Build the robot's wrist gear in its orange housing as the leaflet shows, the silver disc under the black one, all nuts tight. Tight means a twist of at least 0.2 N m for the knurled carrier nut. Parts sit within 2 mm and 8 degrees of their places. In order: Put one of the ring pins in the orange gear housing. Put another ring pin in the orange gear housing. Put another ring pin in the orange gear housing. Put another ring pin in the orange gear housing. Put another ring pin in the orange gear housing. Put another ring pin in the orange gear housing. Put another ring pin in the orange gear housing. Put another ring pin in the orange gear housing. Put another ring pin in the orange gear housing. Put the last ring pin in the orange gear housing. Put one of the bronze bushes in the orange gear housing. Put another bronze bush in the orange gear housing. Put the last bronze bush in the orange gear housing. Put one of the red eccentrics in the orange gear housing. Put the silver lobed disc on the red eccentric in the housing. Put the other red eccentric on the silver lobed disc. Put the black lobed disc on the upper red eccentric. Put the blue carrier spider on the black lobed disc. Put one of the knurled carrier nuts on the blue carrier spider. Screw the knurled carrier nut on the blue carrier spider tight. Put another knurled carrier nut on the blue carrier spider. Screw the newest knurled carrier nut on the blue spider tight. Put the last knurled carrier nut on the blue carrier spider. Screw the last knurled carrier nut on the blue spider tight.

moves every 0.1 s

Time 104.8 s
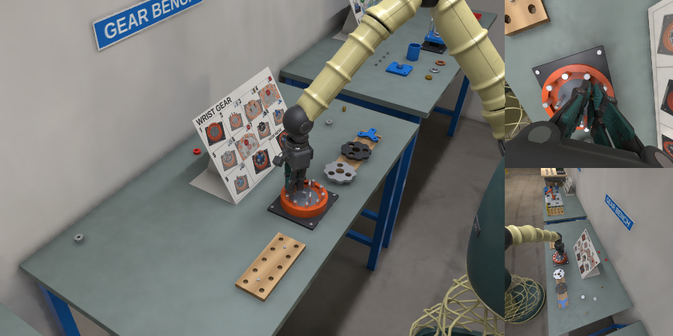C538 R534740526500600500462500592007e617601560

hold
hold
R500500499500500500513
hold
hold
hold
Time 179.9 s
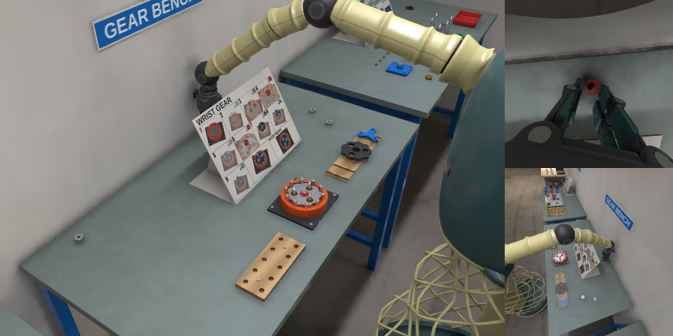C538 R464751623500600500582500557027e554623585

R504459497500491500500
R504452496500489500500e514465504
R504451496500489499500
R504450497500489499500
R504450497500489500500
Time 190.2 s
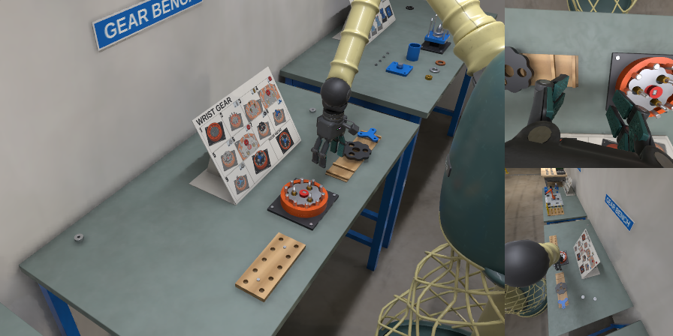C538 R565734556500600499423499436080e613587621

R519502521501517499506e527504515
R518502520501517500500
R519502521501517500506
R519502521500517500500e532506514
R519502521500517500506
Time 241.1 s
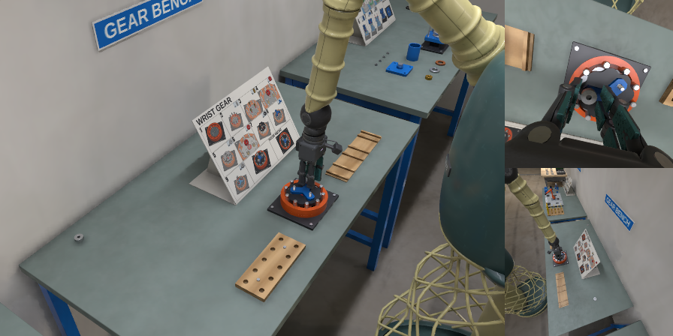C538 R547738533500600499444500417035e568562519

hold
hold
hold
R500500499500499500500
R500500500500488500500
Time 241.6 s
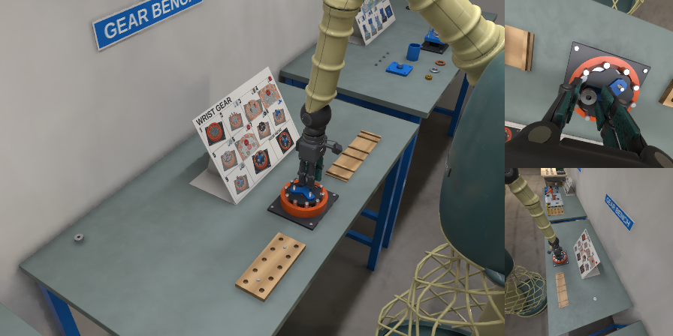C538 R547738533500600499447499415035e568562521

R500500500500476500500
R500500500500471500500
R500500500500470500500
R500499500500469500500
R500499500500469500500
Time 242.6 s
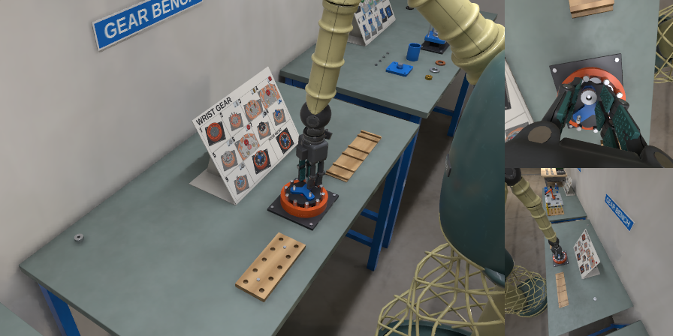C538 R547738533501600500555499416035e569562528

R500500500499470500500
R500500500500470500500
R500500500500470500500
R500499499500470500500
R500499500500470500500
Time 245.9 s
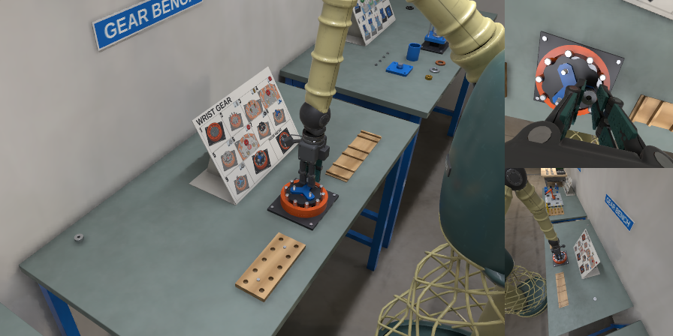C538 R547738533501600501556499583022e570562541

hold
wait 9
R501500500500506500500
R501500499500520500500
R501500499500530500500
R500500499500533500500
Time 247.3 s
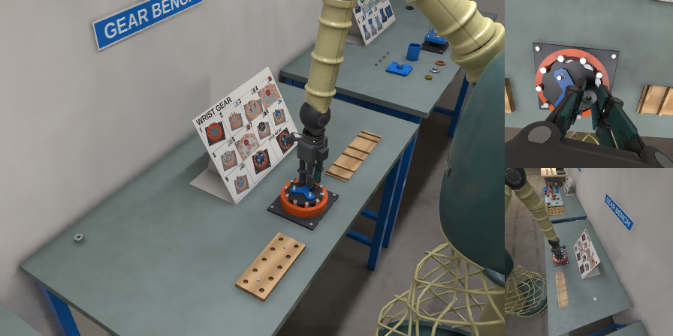C538 R547738533501600500575499566022e570562539

R500500499500534500500
R500500499500533500500
R500500500500533500500
R500500500501533500500
R500500500501533500500
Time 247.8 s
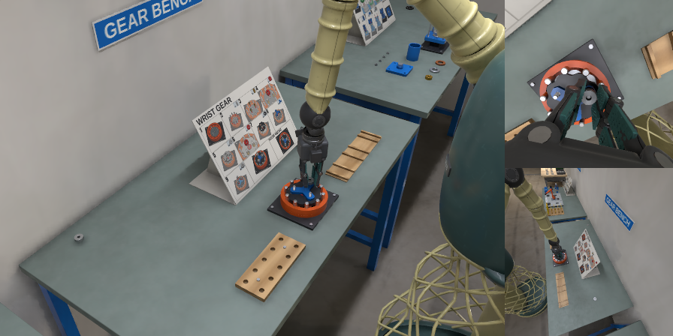C538 R547738533501600500600499509022e569562534

R500500500500533500500
R500500500500532500500
R500500500500532500500
R500500500500532500500
R500500500500532500500
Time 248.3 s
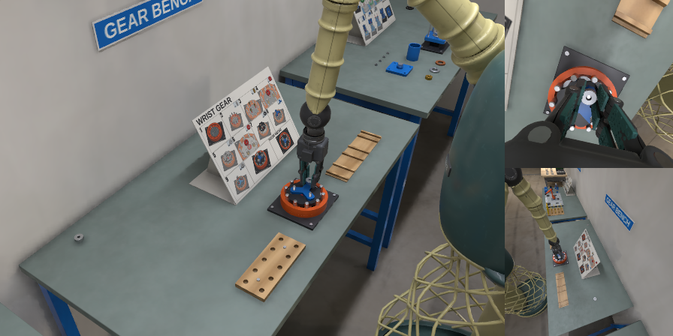C538 R547738533501600499586499449022e569562530

R500500500500533500500
R500500499500532500500
R500500499501532500500
R500500499500532500500
R500500500500533500500
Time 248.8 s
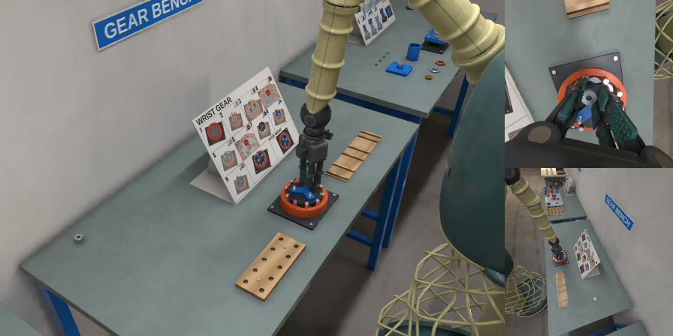C538 R547738533500600499540499408022e568562526

R500500500500533500500
R500500500500533500500
R500500499500534500500
R500500499500535500500
R500500499500535500500
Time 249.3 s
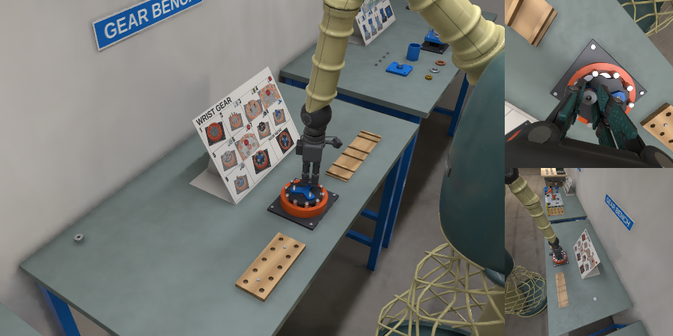C538 R547738533500600499476499403022e568562520

R500500499500534500500
R500500499500524500500
R500500500500510500500
hold
hold
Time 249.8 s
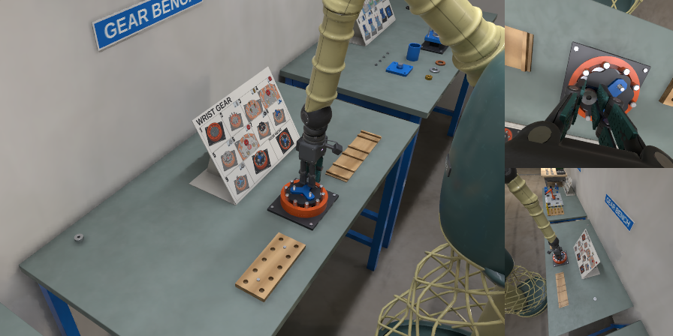C538 R547738533500600499444499417022e567563516

R500500500500500500514
R500500500500500500513
hold
hold
hold
hold
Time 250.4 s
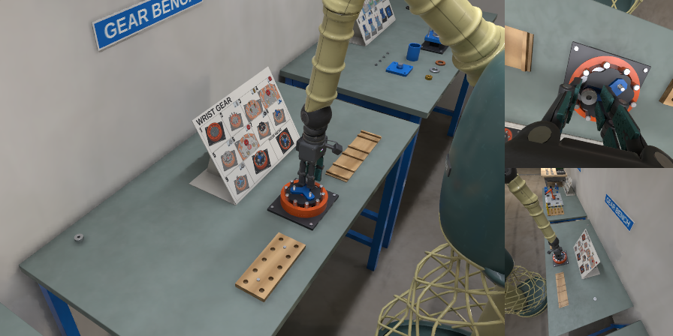C538 R547738533500600499444499417035e567563516

hold
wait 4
R500500500500496500500
R500500500500485500500
R500500500500474500500
R500500500500470500500
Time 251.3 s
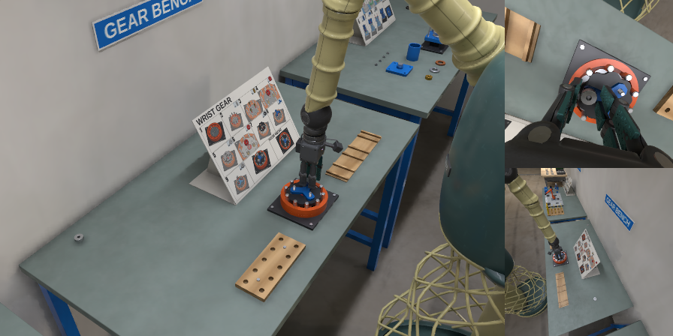C538 R547738533500600499462499407035e568563518

R500499499500469500500
R500499499500469500500
R500500499500470500500
R500500500500470500500
R500500500500470500500
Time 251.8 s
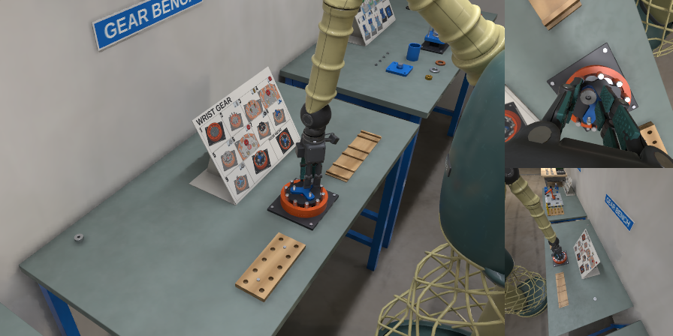C538 R547738533500600499520499402035e568562523

R500500500500470500500
R500500500500469500500
R500500500500469500500
R500500500499470500500
R500500500499470500500
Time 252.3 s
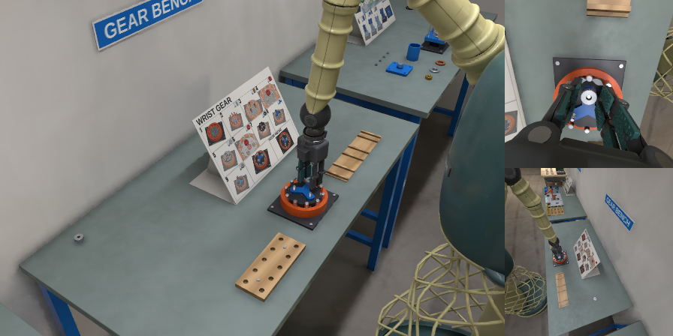C538 R547738533501600499571499430035e568562527

R500500500500470500500
R500500499500471500500
R500499499500470500500
R501499500500470500500
R501500500500470500500
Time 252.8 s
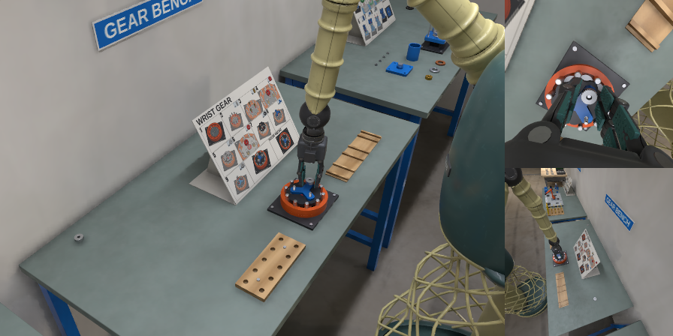C538 R547738533501600499598499480035e569562530

R500500500500470500500
R500500500500470500500
R500500500500470500500
R500500500500470500500
R500500500500470500500
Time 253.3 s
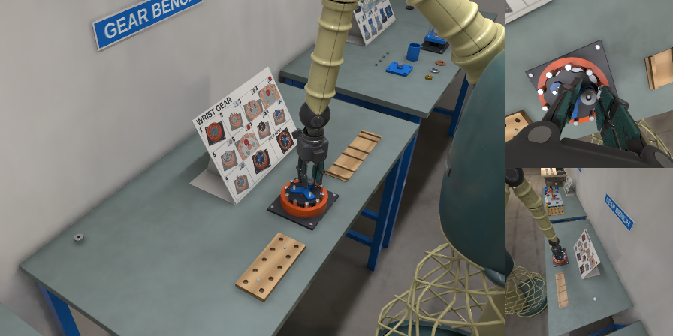C538 R547738533501600500593499537035e569562533

R500500499500470500500
R500500499500470500500
R500499499500470500500
R500499500500473500500
R500500500500485500500
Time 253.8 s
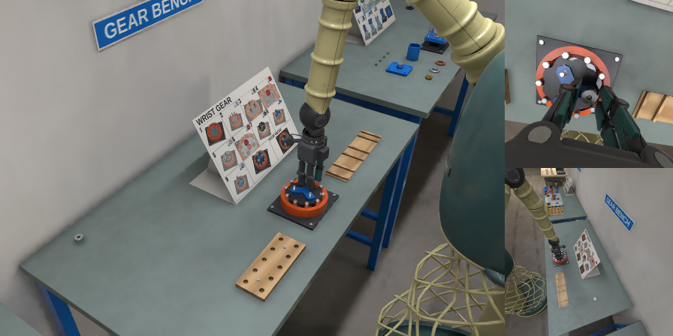C538 R547738533501600501559499581035e569562536

hold
R500500500
hold
hold
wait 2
R500500500500500500465
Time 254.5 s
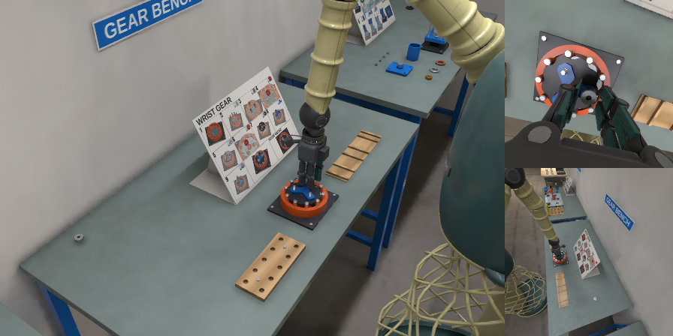C538 R547738533501600501556499583034e569562537

hold
hold
hold
hold
hold
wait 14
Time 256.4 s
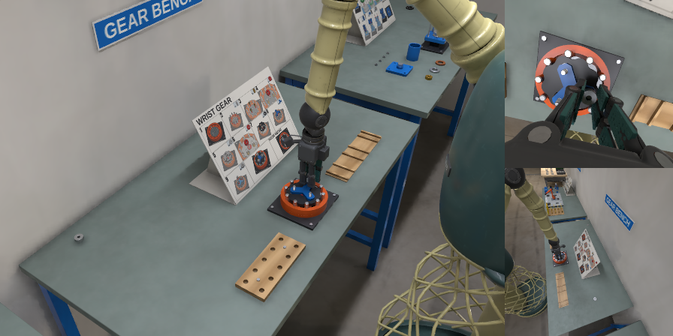C538 R547738533501600501556499583022e569562537

R500499500500504500500
R500499500500517500500
R501500500500529500500
R501500500501533500500
R500500499501534500500
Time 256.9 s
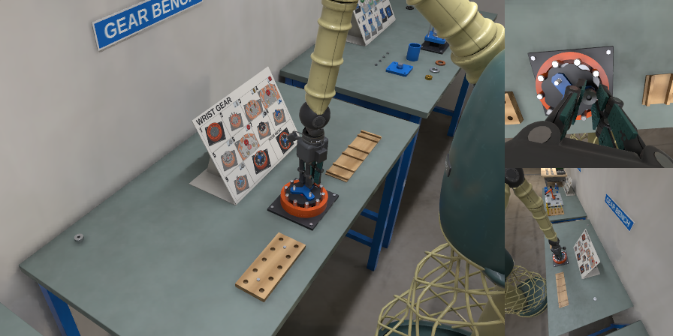C538 R547738533501600501585499552022e569562534

R500499499500534500500
R500499499500534500500
R501500499500534500500
R501500499500533500500
R500499499500534500500
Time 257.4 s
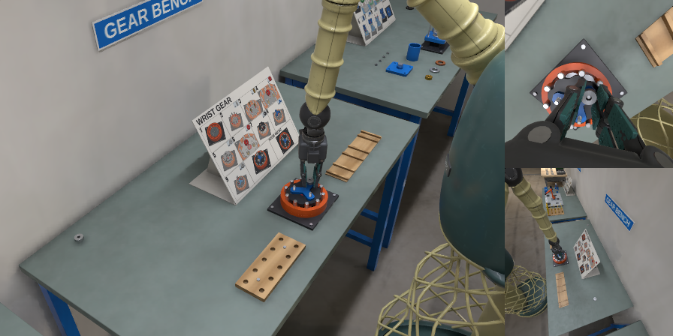C538 R547738533501600500599499490022e569562530

R500499499500533500500
R500499499500533500500
R500499499500533500500
R500499499500534500500
R500499499500533500500
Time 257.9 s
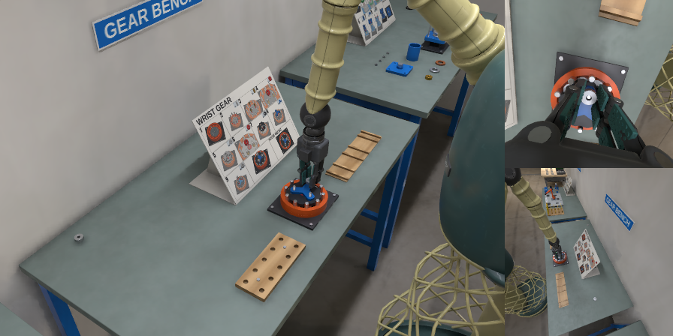C538 R547738533501600499574499432022e568562526

R500499499500533500500
R500499500500534500500
R500499500500534500500
R500499500500534500500
R500499500500534499500
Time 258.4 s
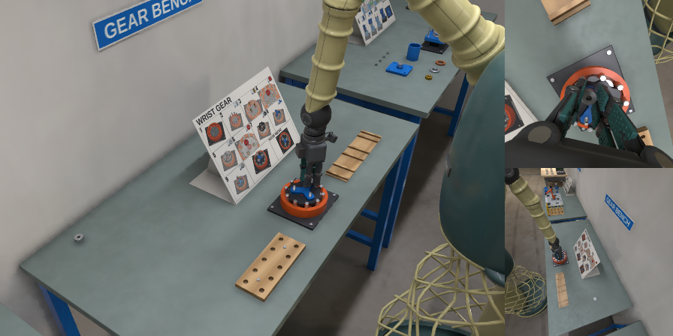C538 R547738533500600499518499402022e568562522

R500499500500534499500
R500499499501535500500
R501500499501537500500
R500500500500500500500
hold
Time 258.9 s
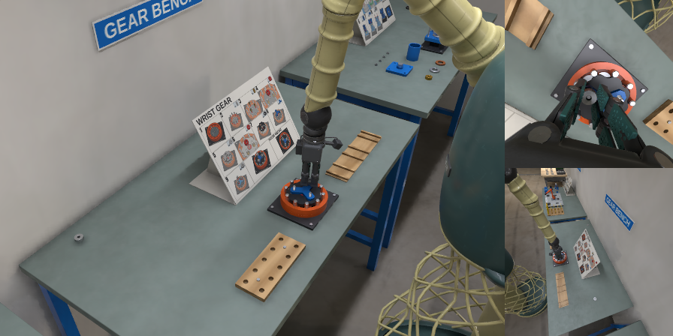C538 R547738533500600499483499401022e567563516

hold
hold
hold
R500500500500500500514
R500500500500500500513
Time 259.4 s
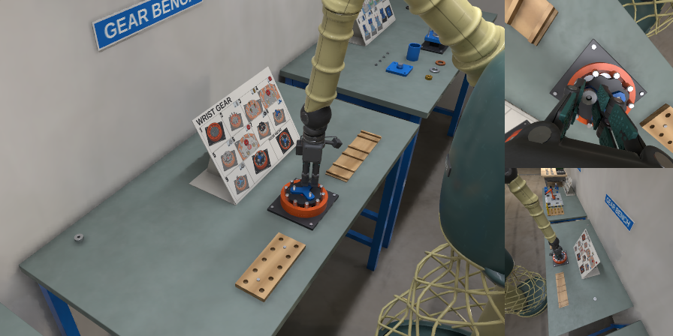C538 R547738533500600499484499401032e567563516

hold
hold
hold
hold
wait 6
Re501499508
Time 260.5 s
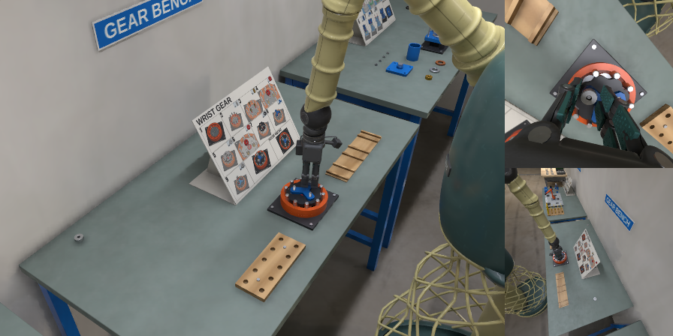C538 R547738533500600499484499401035e567563516

Re501498515
Re501498516
Re501499514
Re501499512
Re501499511
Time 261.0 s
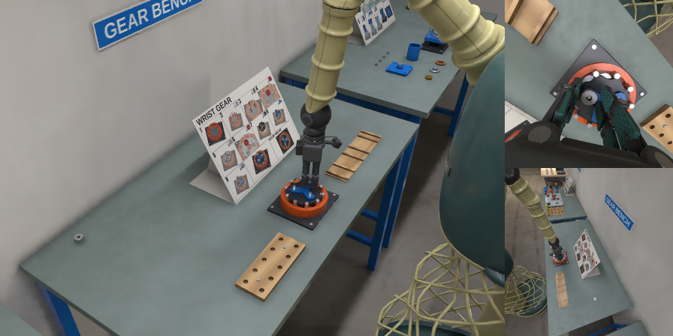C538 R547738533500600499484499401035e568562524

Re501500510
Re501500510
hold
Re501500508
hold
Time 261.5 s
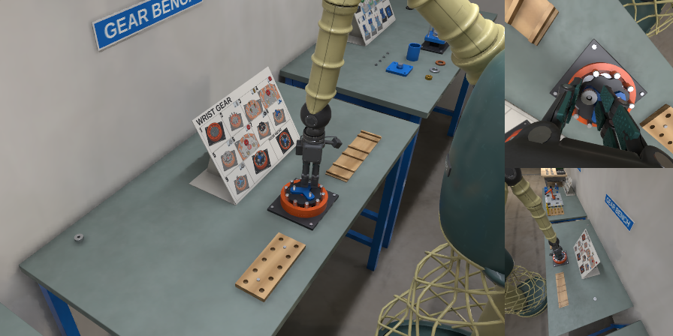C538 R547738533500600499484499401035e568562528

hold
hold
hold
R500500499500496500500
R500500500500486500500
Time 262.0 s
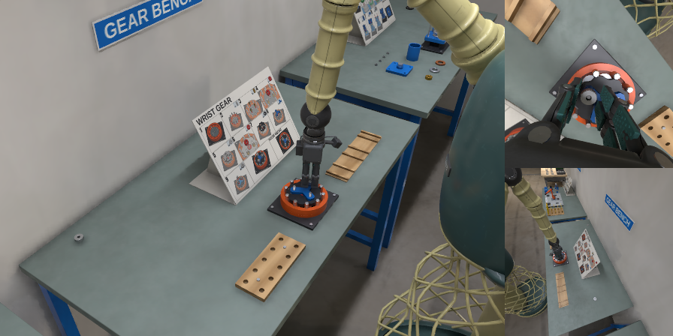C538 R547738533500600499490499401035e568562529

R500500500500477500500
R500500500500473500500
R500500499500473500500
R500499499500473500500
R500499500500473500500
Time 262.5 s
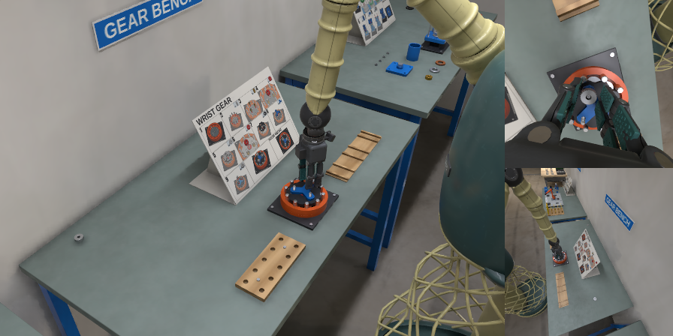C538 R547738533501600499539499408035e569562531

R500500500500472500500
R501500500500472500500
R500500500500473500500
R500500500500473500500
R500500500500473500500
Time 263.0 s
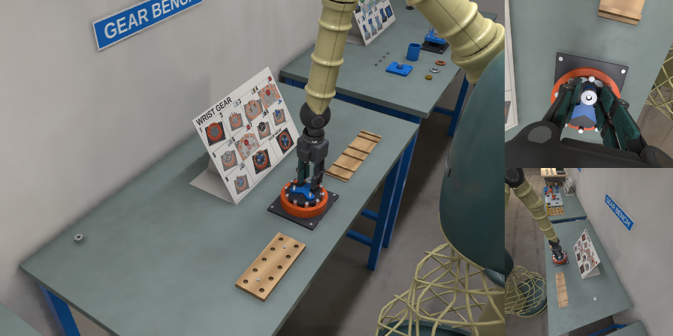C538 R547738533501600500580499440035e569562534

R500500500500473500500
R500500500500473500500
R500500499500473500500
R500499499500473500500
R500499500500472500500
